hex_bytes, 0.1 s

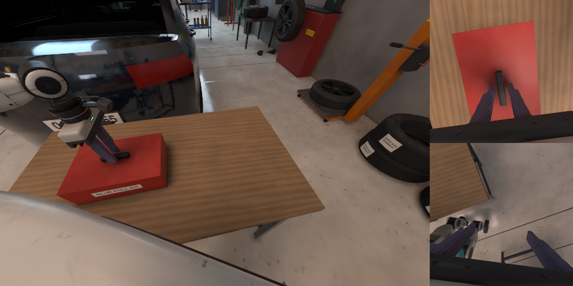R 442 187 65, 0 100 0, 96 0 -29, 128. L -345 400 294, 1 100 1, 22 0 -98, 34. Base. Head 17 49. Camera 520, 0 76 65, 100 0 0

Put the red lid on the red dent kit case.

8008008008008008000007DB8506EE80080080088E800800800800800
